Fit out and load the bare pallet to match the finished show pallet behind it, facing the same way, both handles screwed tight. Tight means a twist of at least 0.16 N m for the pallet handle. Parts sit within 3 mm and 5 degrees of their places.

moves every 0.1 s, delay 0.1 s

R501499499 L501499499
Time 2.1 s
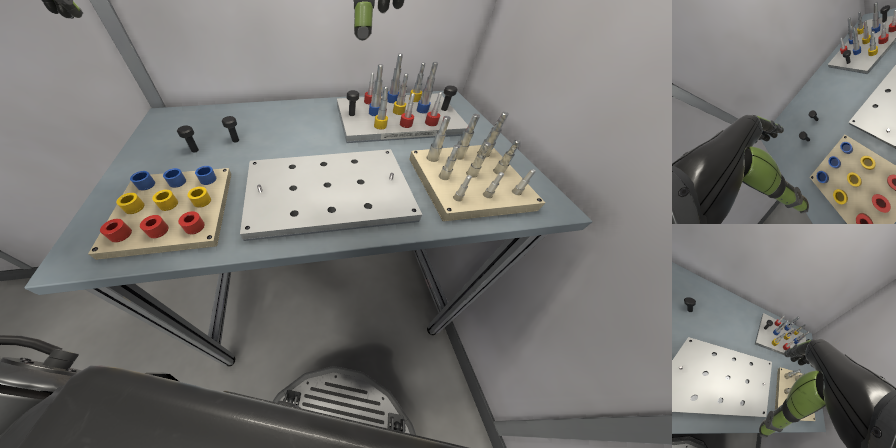C551 R512519330500600499519501598096t515488623i521606624m504606625r487607622l472604602e572495273 L410521343500600500482501402096t515512623i521394624m504394625r487393622l472396602e385513259

R501498499 L501497499
R501494499e499494500 L501493499e500495500
R501487499e499488500 L501487500e499489500
R501482499e499482500 L501482500e499483500
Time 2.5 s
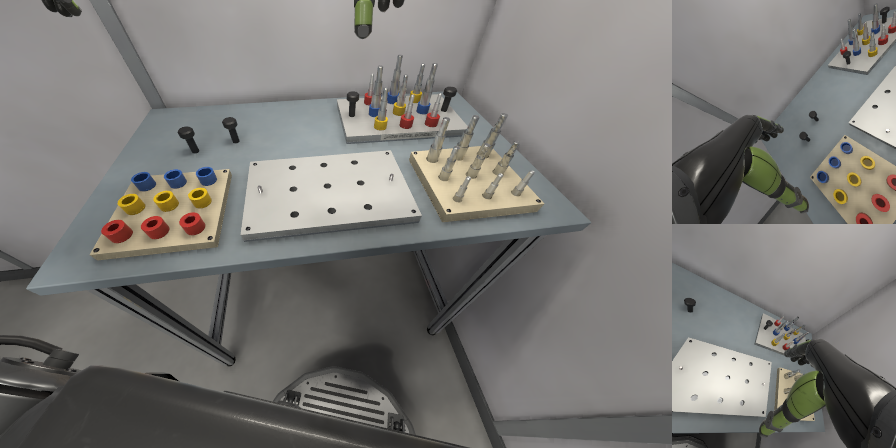C551 R512518330500600499519501598096t515488623i521606624m504606625r487607622l472604602e572496273 L410521343500600500482501402096t515512623i521394624m504394625r487393622l472396602e385513259

R501478500e498480500 L501477499e500480500
R501473500e496478500 L501473499e502477500
R501475499e497479500 L501475499e501478500
R501479499e499479500 L501478499e500480500
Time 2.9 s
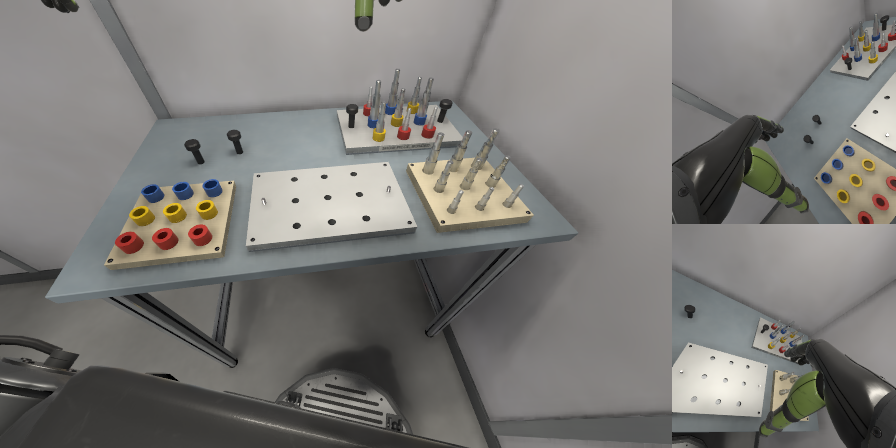C551 R511517330500600499519501598096t515488623i521606624m504606625r487607622l472604602e572495273 L410520343500600500482500402096t515512623i521394624m504394625r487393622l472396602e386511259

R501480499e500480500 L502479499e499481500
R501479499e499479500 L502479500e500480500
R501478499e499479500 L501478500e500480500
R501478499e499479500 L501477499e500480500
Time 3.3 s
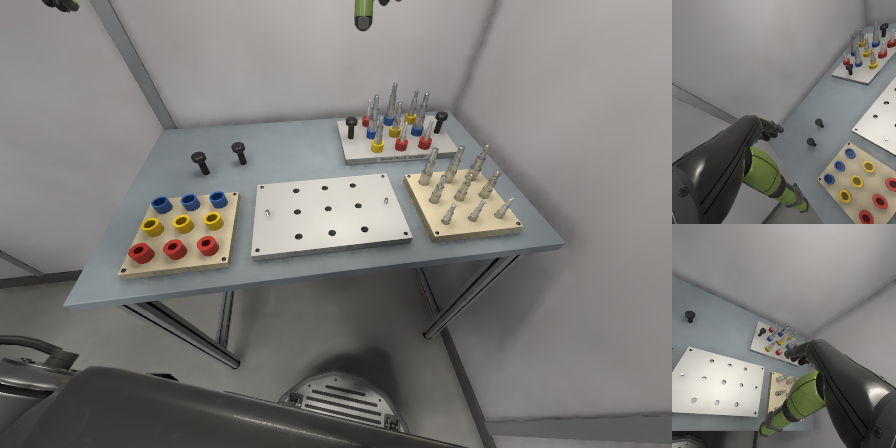C551 R512517330500600499519501598096t515488623i521606624m504606625r487607622l472604602e572495273 L410520343500600500482500402096t515512623i521394624m504394625r487393622l472396602e386511259

R501479499e499480501 L501479499e499481500
R501479499e499480501 L501479499e499481500
R501479499e499479500 L501479499e499481500
R501478499e499479500 L501477499e500479500
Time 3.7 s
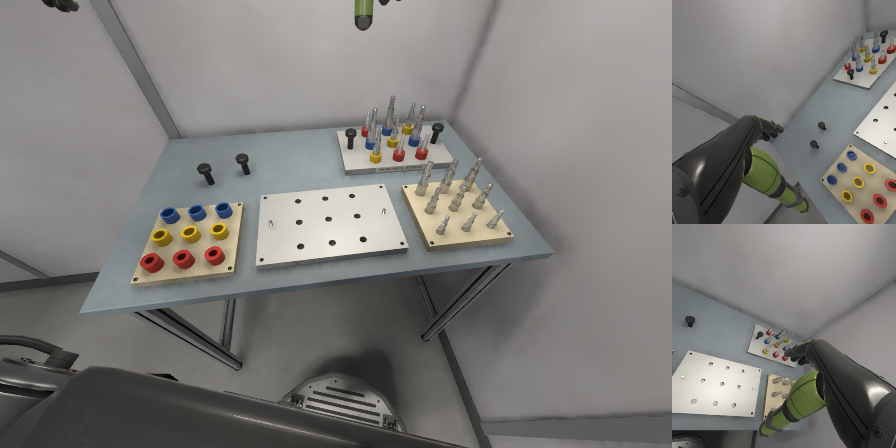C551 R511517330500600499519501598096t515488623i521606624m504606625r487607622l472604602e572495273 L410520343500600500482500402096t515512623i521394624m504394625r487393622l472396602e386511259

R501479498e499479500 L501478498e499480500
R502478498e499479500 L501478498e499480500
R502478499e499479500 L501478499e500480500
R501479499e499479500 L501478499e500480500
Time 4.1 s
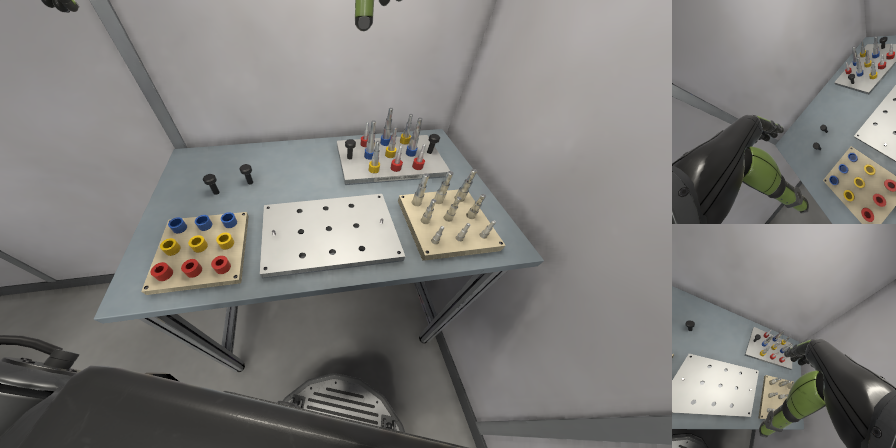C551 R512517330500600499519501598096t515488623i521606624m504606625r487607622l472604602e572495273 L410520343500600500482500402096t515512623i521394624m504394625r487393622l472396602e386511259

R501482498e500480501 L501481498e498482500
R501485498e502481502 L501485498e496485499
R501490499e501488501 L501490499e497491500
R501496499 L501496499e499497500
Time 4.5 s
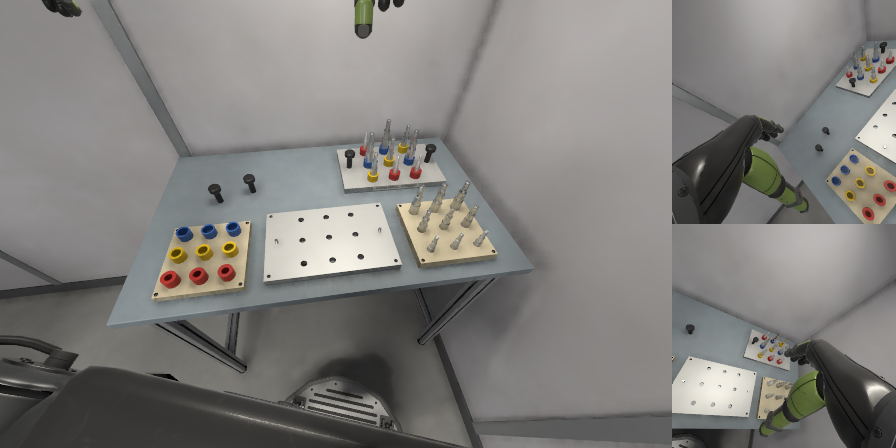C551 R512519330500600499519501598096t515488623i521606624m504606625r487607622l472604602e573495273 L410522343500600501482501402096t515512623i521394624m504394625r487393622l472396602e385513259

L501499498
hold
hold
hold
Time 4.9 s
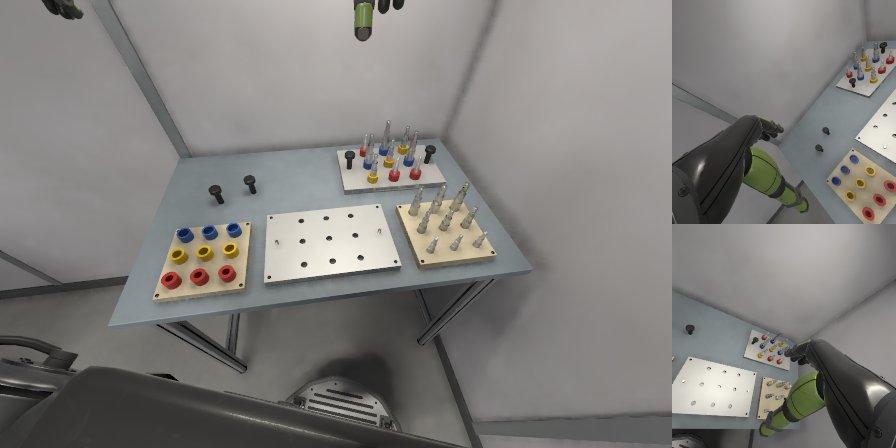C551 R512519330500600499519501598096t515488623i521606624m504606625r487607622l472604602e573495273 L410522343500600500482500402096t515512623i521394624m504394625r487393622l472396602e385513259

B499502502
B493511511
B485523523
R494498495 B478534533
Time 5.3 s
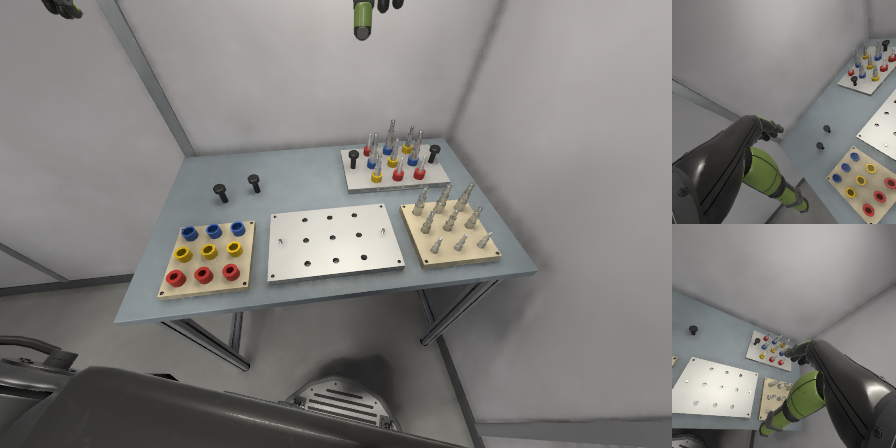C551 R511519330499600498519502598096t515488623i521606624m504606625r487607622l472604602e569495272 L410521343499600500482500402096t515512623i521394624m504394625r487393622l472396602e381513257

B475539538
B475537536
B480529529
B489517516
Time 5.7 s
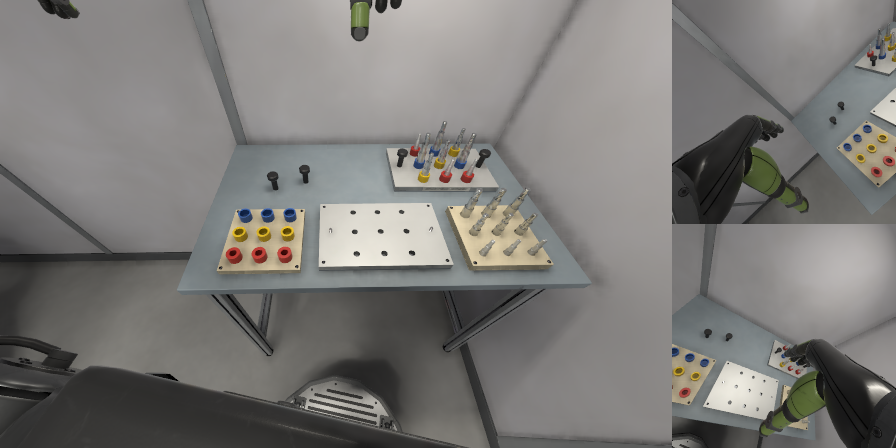C551 R512519330501600499519500598096t515488623i521606624m504606625r487607622l472604602e578495274 L411522343502600501482501402096t515512623i521394624m504394625r487393622l472396602e390513261

hold
hold
hold
hold
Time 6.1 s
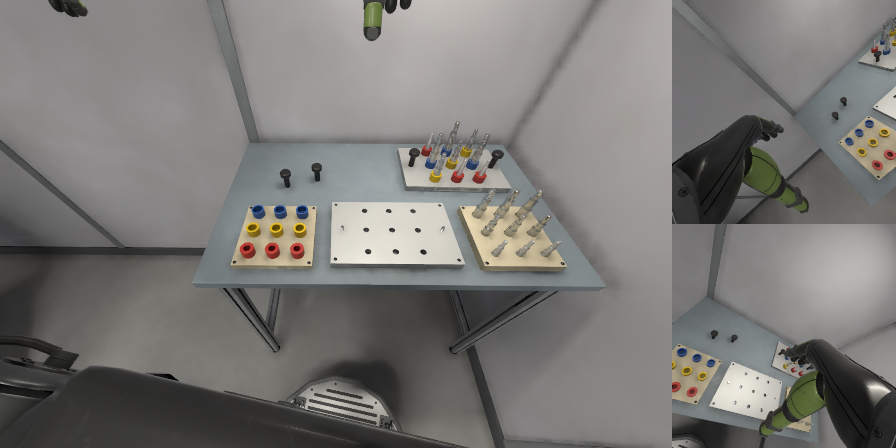C551 R513519330499600499519501598096t515488623i521606624m504606625r487607622l472604602e572495273 L411521343499600500482500402096t515512623i521394624m504394625r487393622l472396602e384512258

hold
hold
hold
hold
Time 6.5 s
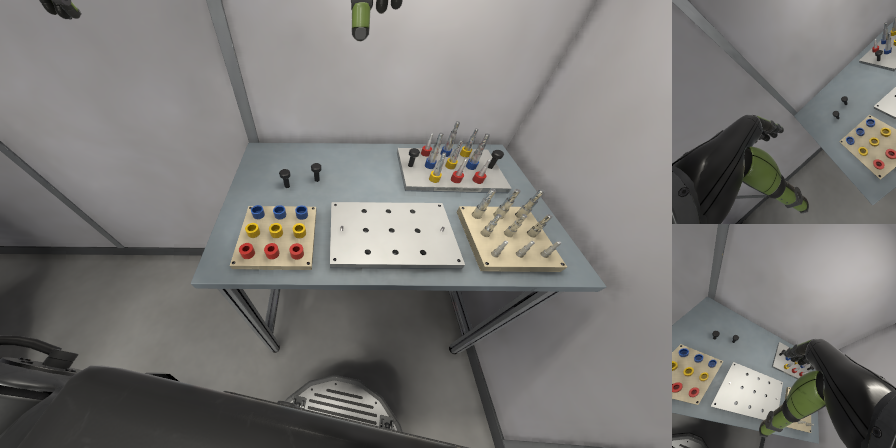C551 R511519330500600499519501598096t515488623i521606624m504606625r487607622l472604602e573495273 L410522343501600500482501402096t515512623i521394624m504394625r487393622l472396602e386513259

hold
hold
hold
Li501500500r500508501l500501501
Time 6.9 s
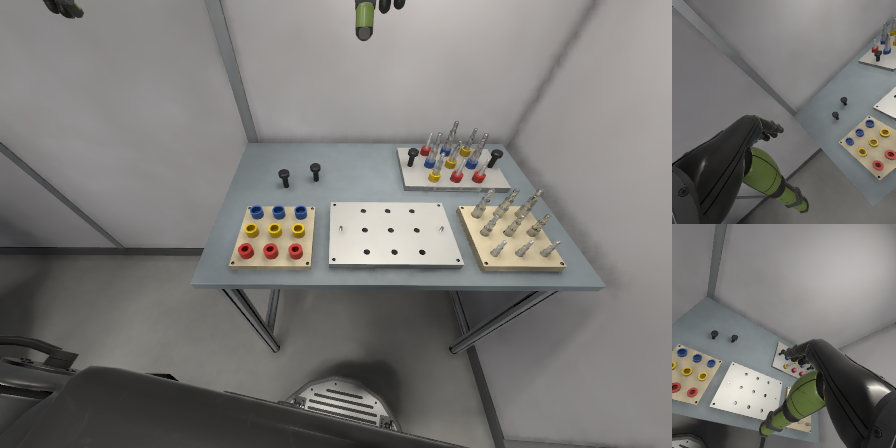C551 R512519330500600499519501598096t515488623i521606624m504606625r487607622l472604602e572495273 L410522343500600500482500402096t515512623i521394624m504394625r487393622l472396602e384513258

Li502500500m501500500r500538496l502520507
Lm502500500r502563471l505552498
Li502500500r502554450l507563471
Lr503528451l505542452
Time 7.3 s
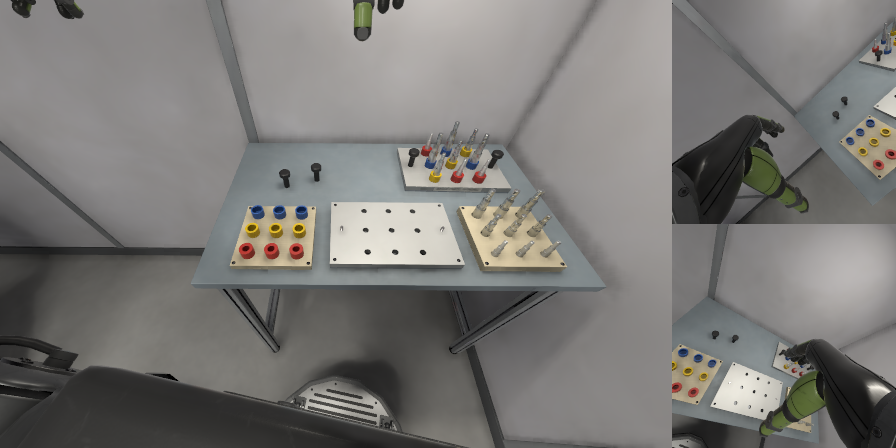C551 R512519330500600499519501598096t515488623i521606624m504606625r487607622l472604602e573495273 L410522343500600500482500402096t515512623i523395624m506394625r489455595l477447600e385513259

hold
R500499498 Ll501500484
Lr500499497l501500498
L499499498r500500498l500500498
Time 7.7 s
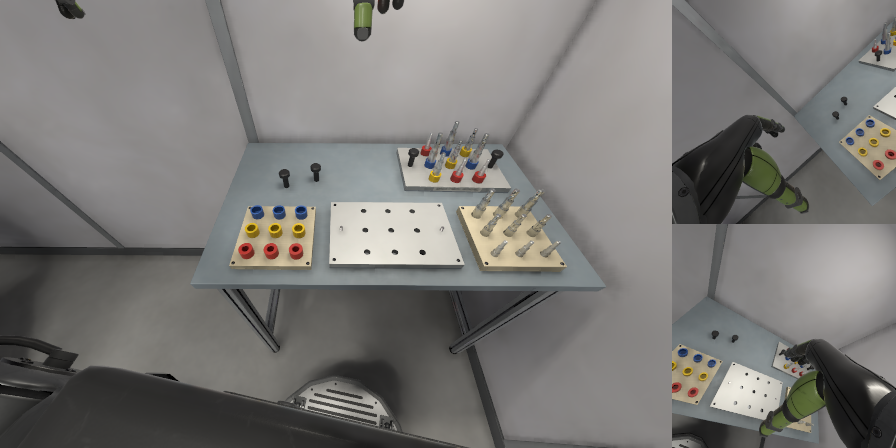C551 R511519330500600499519501598096t515488623i521606624m504606625r487607622l472604602e572495273 L410522343500600500482500402096t515512623i524395624m506394625r490460567l479462563e385513259

L497501498r500500499
L493505498500499499500
L488511499501498498500l500500499
L483516499501498498500
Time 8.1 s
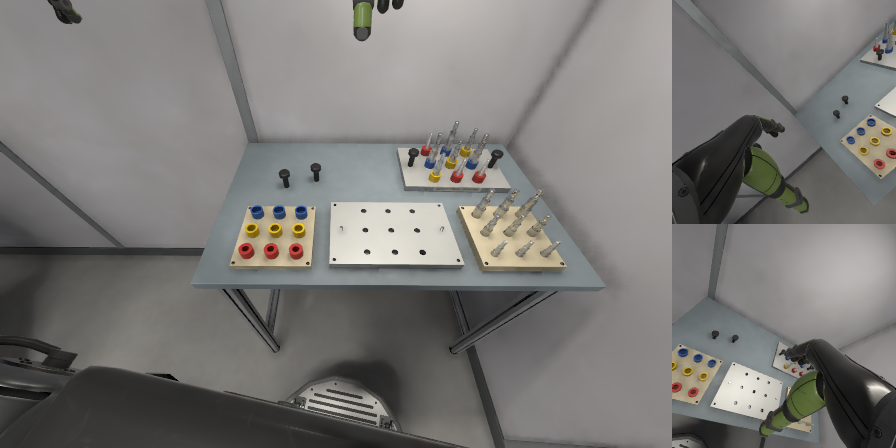C551 R511519330500600499519501598096t515488623i521606624m504606625r487607622l472604602e572495273 L407524343502600501484501401096t515512623i524395624m506394625r490460566l478461560e382516258

L480522499500499498500
L479528500500499497500
L481534502501499497500e486533498
L486539504501501497500
